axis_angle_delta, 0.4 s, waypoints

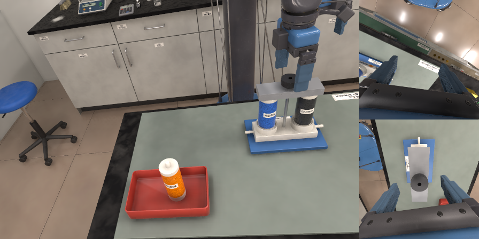R 686 -218 220, 0 -1 -100, 99 -12 0, 94. L 519 -12 196, 0 0 -100, 0 100 0, 94. Camera 1149 -540 594, -74 7 -67, 24 96 -17

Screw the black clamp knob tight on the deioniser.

right position: -1.8 -1.6 2.6; rotation: 0.00 -0.18 0.98 9.3
left position: 0.0 0.0 0.0
